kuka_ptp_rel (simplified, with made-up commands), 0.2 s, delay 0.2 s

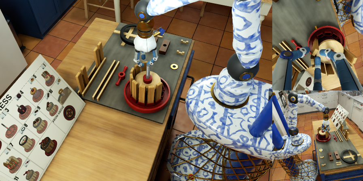R joints -20 11 -18 114 5 57 -120, 435 33 173, -3 1 -100, -51 86 3, 25, tips 0 -32 147, 13 7 146, -13 8 147. Torso joints 595. Base. Camera 205 748 938, 22 -58 -79, -94 -35 0

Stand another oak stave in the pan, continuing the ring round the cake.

PTP_REL {A1 -3.62, A2 5.73, A3 -4.22, A4 -9.04, A5 3.08, A6 3.50, A7 17.19}
GRIP(25.8)
SET_torso({t1 -0.9})
